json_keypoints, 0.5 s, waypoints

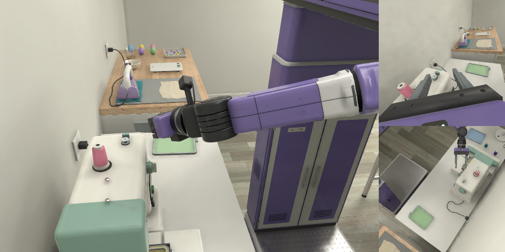R 199 -762 1166, -76 -50 -42, -55 83 0, 64. Camera 866 -735 1537, -86 10 -50, 11 99 0
{"arm": {"points": [289.7, -701.5, 1216.8, 222.2, -796.6, 1166.3, 175.9, -726.8, 1166.2]}}

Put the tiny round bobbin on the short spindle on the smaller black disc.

{"arm": {"points": [297.9, -650.0, 1247.4, 242.7, -764.1, 1196.8, 171.3, -655.4, 1196.9]}}
